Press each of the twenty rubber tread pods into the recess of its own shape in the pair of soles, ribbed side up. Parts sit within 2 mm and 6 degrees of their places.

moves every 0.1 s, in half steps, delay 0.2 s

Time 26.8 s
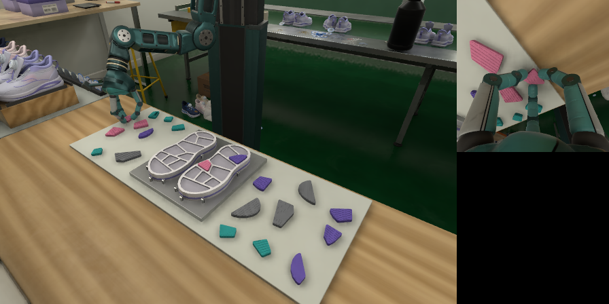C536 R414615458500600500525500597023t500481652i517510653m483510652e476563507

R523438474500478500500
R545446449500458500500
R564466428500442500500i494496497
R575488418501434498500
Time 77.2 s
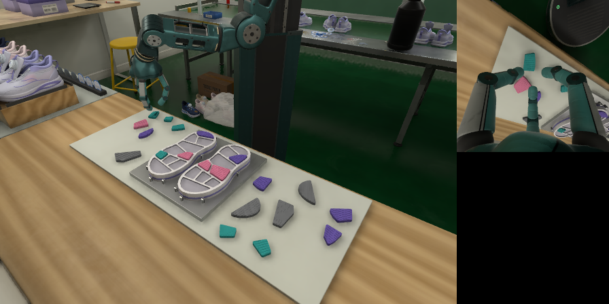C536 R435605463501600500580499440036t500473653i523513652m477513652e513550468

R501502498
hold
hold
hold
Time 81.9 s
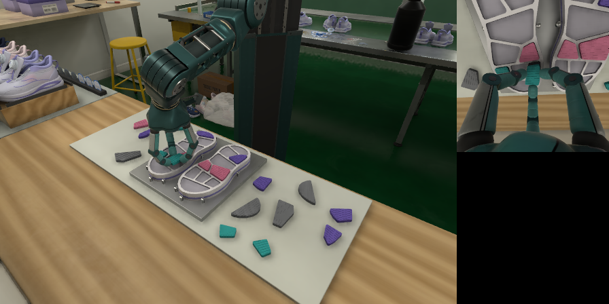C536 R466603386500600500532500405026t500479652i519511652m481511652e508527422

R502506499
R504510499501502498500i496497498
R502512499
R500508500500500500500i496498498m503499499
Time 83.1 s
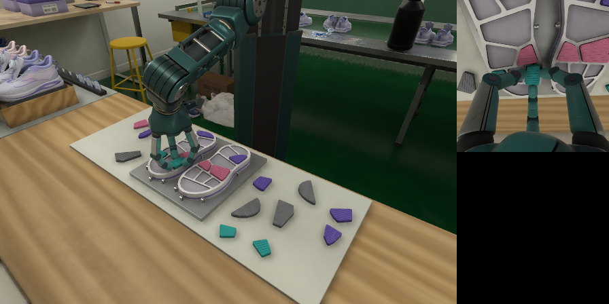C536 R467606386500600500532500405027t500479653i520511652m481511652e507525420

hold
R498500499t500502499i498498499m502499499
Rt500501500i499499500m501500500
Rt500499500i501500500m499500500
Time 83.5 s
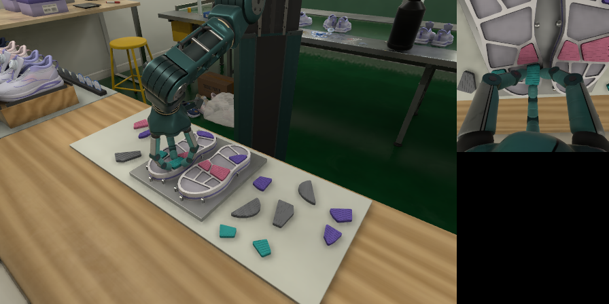C536 R467606386500600500532500405027t500479653i520511652m481511652e507524420

Rt500499500i501501500m499501500
Rt500498500i502501500m498501500
Rt500497500i502501500m498501500
Rt500496500i503501500m497501500
hold
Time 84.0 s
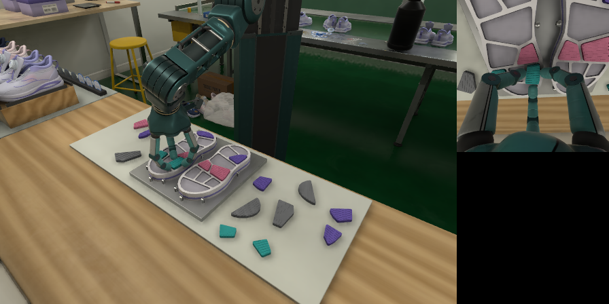C536 R466606386500600500532500405030t500477653i521512653m479512653e507524420

hold
hold
R500498500
R500488500
R501478496498500499500
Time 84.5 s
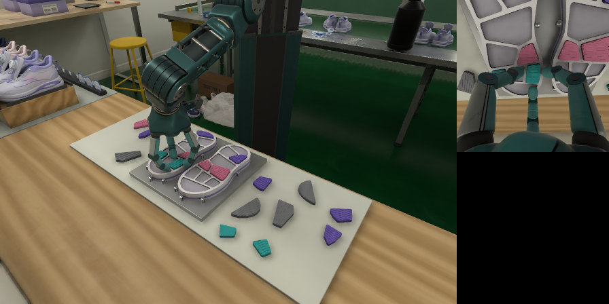C536 R466606386500600500532500405037t500473653i523513653m477513653e507524420

R510482482489500496500
R520494469479500494500
R516508474483500495500
R507516490
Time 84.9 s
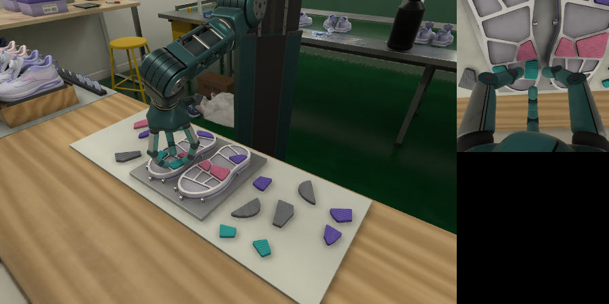C536 R467603384501600497532497405037t500473653i523514653m477513653e508527422

R501514498
hold
hold
R501494498
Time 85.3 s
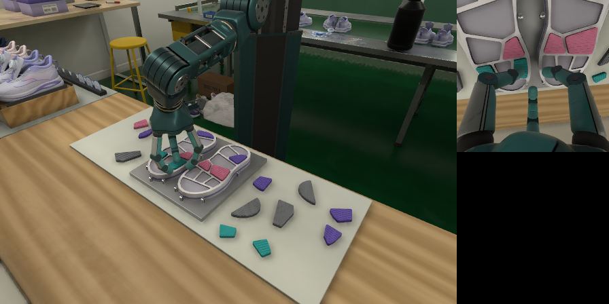C536 R469604381503599490531489406036t500474652i523514653m477513653e509528423

R498482501500498500500t500495501i502501500m498501500
R488484519502492501500t500495500i503502500m496502500
R474494544506486502500
R459500573507478504500
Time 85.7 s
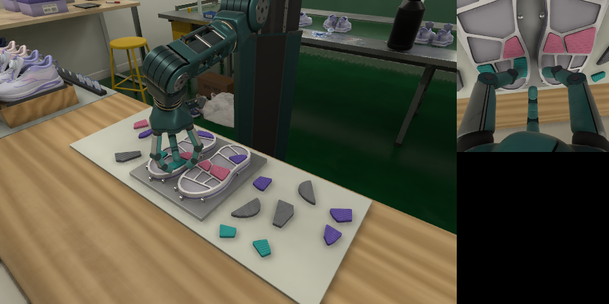C536 R469603381503599490532489406038t500473653i524514653m477514653e509529423

R447500590509470505500
R440500601509468505500
R437500602509468505500
R437502604507468504500
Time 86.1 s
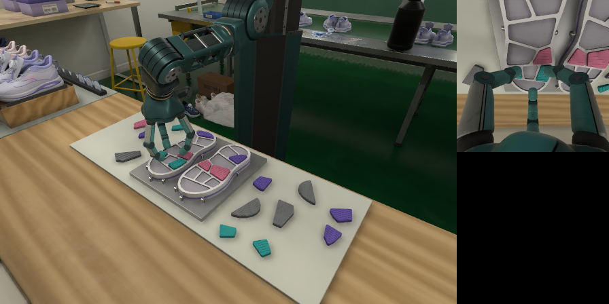C536 R461602394502600495546494411045t500469653i526515653m473515653e510536432

R437500604503466503500
R437498604501466502500
R437498604501468502500
R439500605501468502500
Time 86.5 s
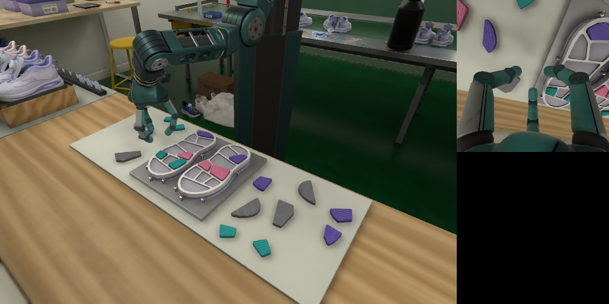C536 R448602416501600499566499425045t500469653i526515653m473516653e510543446

R439502603502468501500
R443510598500468500500
R449520585499472502500
R469536553499482502500
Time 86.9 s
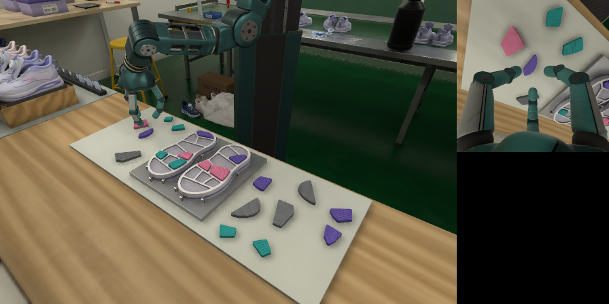C536 R435602438501600500581499442045t500469653i526515653m473516653e508546457

R490544520
R500530500
R503512497
hold
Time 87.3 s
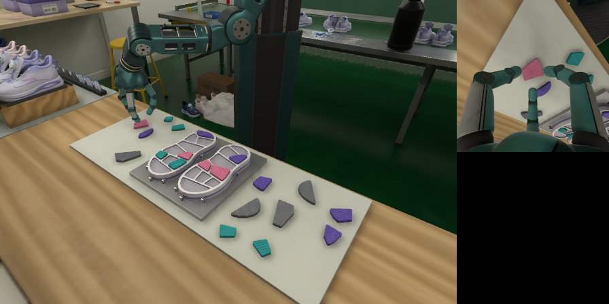C536 R428609450501600499589499454045t500469653i526515653m473516653e506546462

hold
R499512504
R499524504502502501500
R499524502
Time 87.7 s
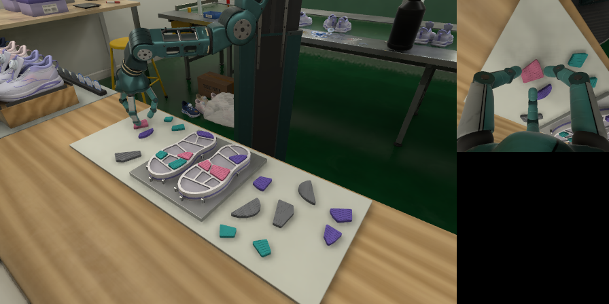C536 R428610449500600500589500454045t500469653i526515653m473516653e506546462

R500516500
R502508501
hold
Rt500503500i497498500m503498500
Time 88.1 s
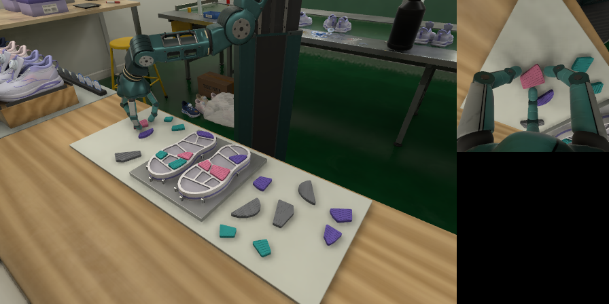C536 R428614450500600501588500453045t500469653i526515653m473516653e505546462

Rt500509500i492496500m508496500
Rt500512500i489494500m511494500
Rt500512500i489494500m511494500
Rt500502498i496498497m504498497
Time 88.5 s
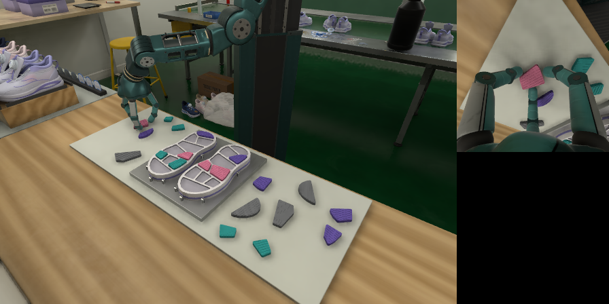C536 R428615450500600500588500453039t500473653i524514653m476514653e506546462

Rt500505496i492496495m508495495
hold
hold
Ri493496497m507496497
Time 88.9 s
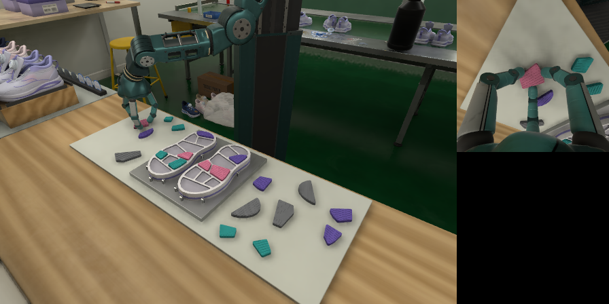C536 R428615450500600500588500453034t500474653i521512653m478513653e506546462

hold
hold
R498472499
R501444498497504503500
R509428490492530520500
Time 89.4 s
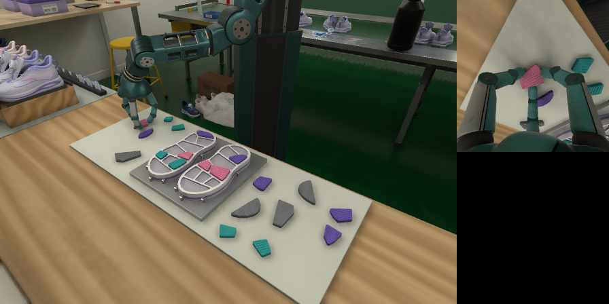C536 R428615450500600500588500453034t500475652i521512653m478513653e506546462

R523432480483562536500
R530448470473584540500
R532464464465596533500
R531478461457598524500
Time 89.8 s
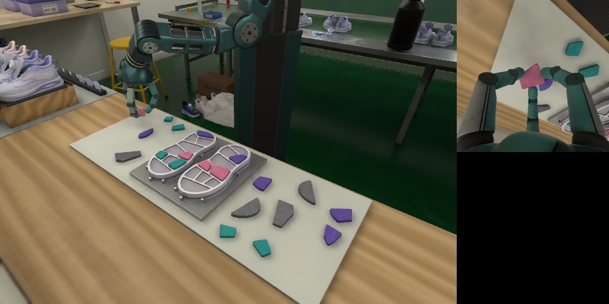C536 R430602448486599496576508435034t500475652i521512653m478513653e513549463

R528484463450598518500
R528488463444594512500
R530488463439592508500
R532490464432588504500
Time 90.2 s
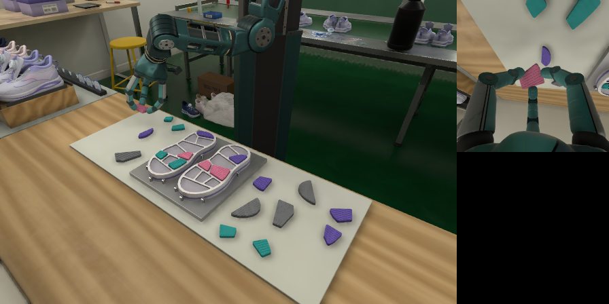C536 R435596440460590486517492402034t500475652i521512653m478513653e519552462

R532490464427584499500
R530494463425580492500
R528496463426578483500
R526498462429578472500
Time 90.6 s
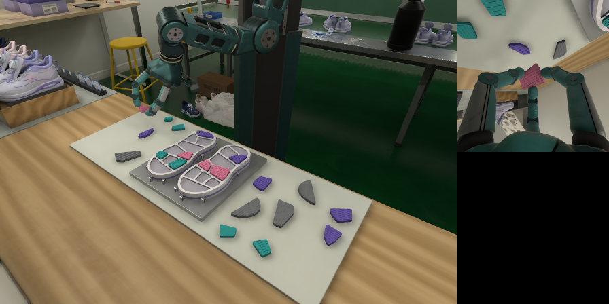C536 R441593432444579476459449424034t500475652i521512653m478513653e523553463

R526500462432576462500
R526504462439578452500
R526510462448580444500
R524510461455582442500
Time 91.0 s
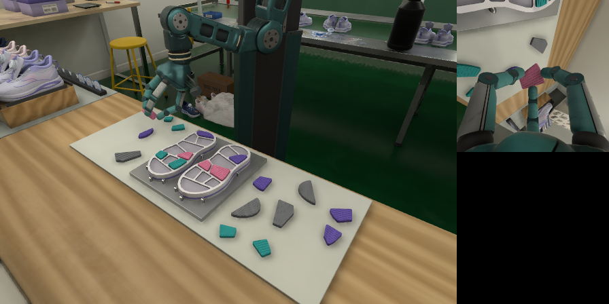C536 R447592424441576471424436489034t500475652i521512653m478513653e525554466

R525512460459586442500i494496497m507495497
R527512458465590443500m507495497
R529514459473592446500m507495497
R529514459480594448500m506495497
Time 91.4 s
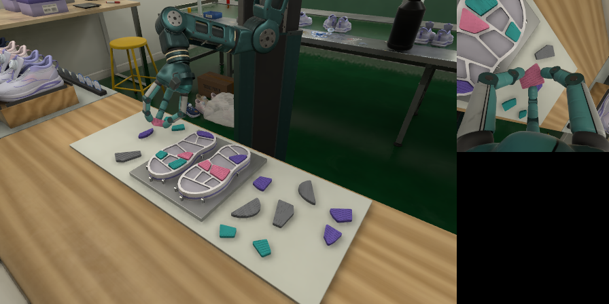C536 R453595416457587475419476554034t500475652i521512653m478513653e523553466

R527516460488596450500m506494497
R524518461499592456500m507494497
R519520464508582461500m507494497
R515522471512562466500m506494497
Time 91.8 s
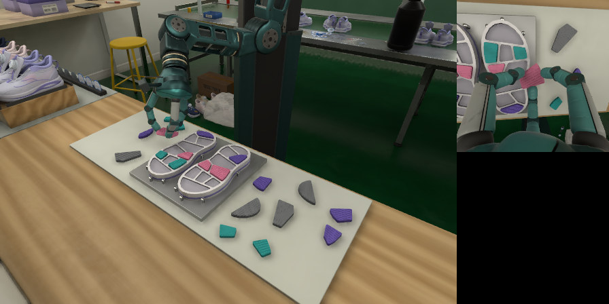C536 R459598408478596484470509595034t500475652i521512652m478513652e524554465

R510524482514542475500m506494497
R504514493510522486500m506494497
R502504499m506494497
Rm506494497
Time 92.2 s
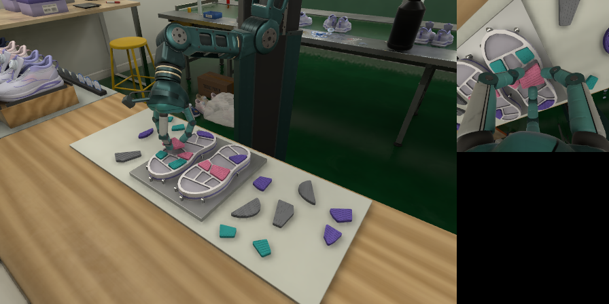C536 R463603403498600498518502598034t500475652i521512652m478513652e521552459

R502500501m506494497
Rt500505498i495497498m506495497
R498504499500498500500t500504499i496497499m505495498
R494508500i497498499m504496498
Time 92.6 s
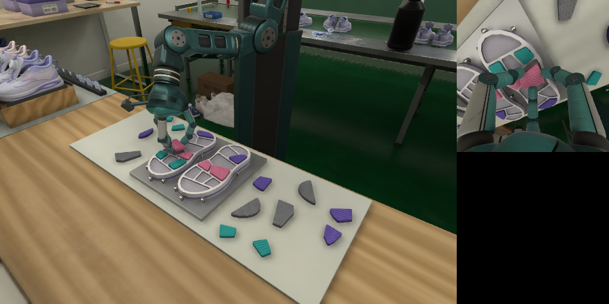C536 R463603403500600500521500598034t500475652i521512652m478513652e521551458

R494508500500498500500t500503499i497498499m503496499
Ri497498499m503496499
Ri498498499m503496499
Rm503496499
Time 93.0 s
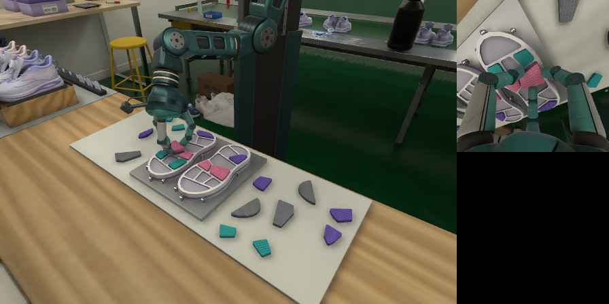C536 R462605403500600500520500598034t500475653i522513653m477513652e520551458

Rt500502499m503497498
Rm503497498
Ri498499499m502498499
Rt500501500i499500500m501499500
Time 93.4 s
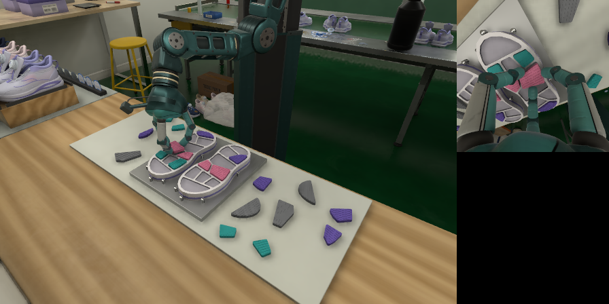C536 R462605403500600500519500598035t500474652i522513653m477513653e520551458

Rt500499500i501500500m499500500
Ri501501500m499501500
Rt500498500i502501500m498501500
Rt500498500i503501500m498501500
